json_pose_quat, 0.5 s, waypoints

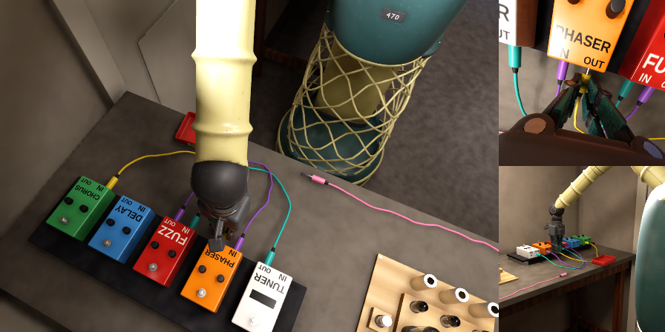R 840 -181 925, 1 0 -100, -5 -100 0, 13. Camera 1002 -72 1575, -42 -17 -89, -39 92 1
{"arm": {"position": [0.840, -0.181, 0.925], "rotation": [0.001, 1.000, -0.024, 0.004], "gripper": 0.013}}

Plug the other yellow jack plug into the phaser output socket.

{"arm": {"position": [0.849, -0.182, 0.925], "rotation": [0.000, 1.000, -0.021, 0.009], "gripper": 0.000}}
